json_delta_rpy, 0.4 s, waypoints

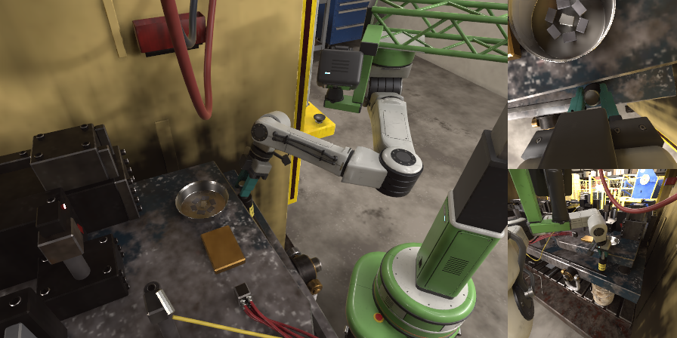R 651 367 151, 32 32 -89, 71 -71 0, 29. Camera 348 1029 859, 28 -70 -65, -93 -36 -1

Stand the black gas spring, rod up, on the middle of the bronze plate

{"arm": {"position": {"x": -3.5, "y": -3.8, "z": 23.3}, "rotation": {"roll": 0.1, "pitch": -0.1, "yaw": -0.2}, "grip": 0.00}}
